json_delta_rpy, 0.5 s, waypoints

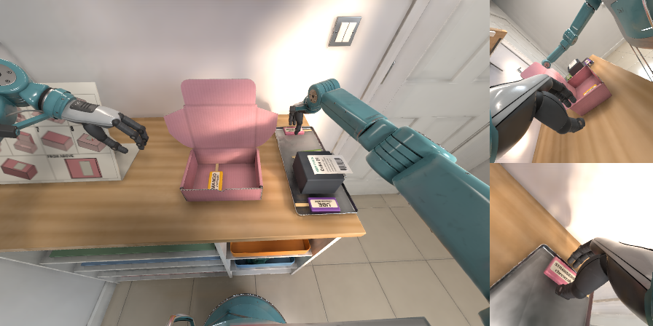R 746 -241 36, 0 0 -100, 100 3 0, 52, tips 15 13 125, 21 80 125, 4 80 125. L 502 282 161, 2 -25 -97, -7 96 -26, 36, tips 15 -21 124, 21 -72 125, 4 -73 125. Base. Camera 167 -4 452, 67 -3 -74, -4 -100 0

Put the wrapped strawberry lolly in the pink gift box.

{"right": {"position": {"x": -7.8, "y": -0.1, "z": -10.5}, "rotation": {"roll": -0.1, "pitch": 0.1, "yaw": 0.3}, "thumb": {"thumb_x": -0.3, "thumb_y": -0.2, "thumb_z": 0.0}, "index": {"index_x": 0.0, "index_y": -0.2, "index_z": 0.0}, "middle": {"middle_x": 0.1, "middle_y": -0.7, "middle_z": 0.0}}, "left": {"position": {"x": -0.1, "y": -0.3, "z": 0.3}, "grip": 0.39, "thumb": {"thumb_x": 0.2, "thumb_y": 0.5, "thumb_z": 0.1}, "index": {"index_x": 0.0, "index_y": 0.1, "index_z": 0.1}, "middle": {"middle_x": -0.4, "middle_y": -0.2, "middle_z": 0.4}}, "base": {"forward": 0.3, "left": -0.7, "turn_left": 0.0}}
